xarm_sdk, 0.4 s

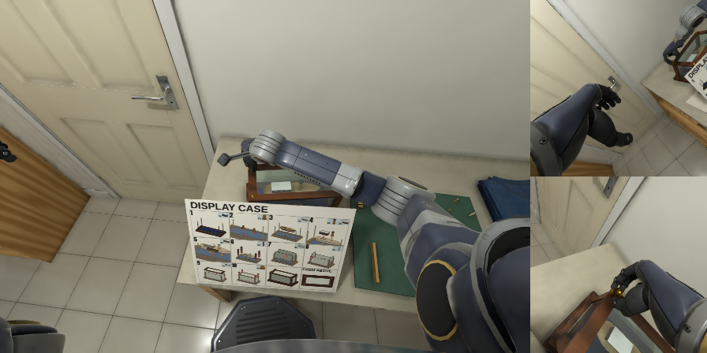R 547 -32 968, -1 1 -100, 98 18 -1, 10, tips 12 34 123, 25 59 125, 6 59 124, -10 41 62, -21 40 56. L 376 411 1260, 18 -10 -98, -85 49 -21, 66, tips 15 -6 125, 21 -87 125, 4 -87 125, -12 -88 122, -27 -89 109. Base. Head -9 56. Camera 100 -10 1577, 55 -8 -83, -15 -99 0
right.set_servo_cartesian([547.0, -31.6, 968.2, -179.5, -0.5, 100.6])
right.set_gripper_position(91)
right.move_thumb(12.3, 33.5, 123.1)
right.move_index(24.9, 58.8, 124.7)
right.move_middle(6.0, 58.8, 123.6)
right.move_ring(-9.5, 41.1, 61.5)
right.move_little(-21.3, 39.9, 56.0)
left.set_servo_cartesian([375.9, 411.3, 1259.6, -167.9, 0.0, -120.0])
left.set_gripper_position(583)
left.move_thumb(15.2, -6.4, 124.8)
left.move_index(21.5, -87.2, 125.4)
left.move_middle(4.1, -87.4, 125.4)
left.move_ring(-12.4, -87.7, 121.6)
left.move_little(-27.1, -88.7, 109.3)
base.move(0.0, 0.0, 0.0)
head.move(-8.5, 56.5)

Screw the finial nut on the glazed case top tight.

right.set_servo_cartesian([547.1, -29.6, 958.5, -179.9, 0.1, 70.1])
right.set_gripper_position(0)
right.move_thumb(16.6, 49.6, 118.0)
right.move_index(22.2, 51.6, 122.6)
right.move_middle(6.0, 52.0, 121.8)
right.move_ring(-10.5, 41.3, 60.3)
right.move_little(-20.7, 39.9, 54.5)
left.set_servo_cartesian([377.0, 412.5, 1259.1, -168.0, -0.1, -120.0])
left.move_index(21.5, -87.0, 125.4)
left.move_middle(4.1, -87.7, 125.3)
left.move_ring(-12.1, -88.1, 121.6)
left.move_little(-27.5, -89.7, 109.0)
base.move(0.0, 0.1, 0.0)
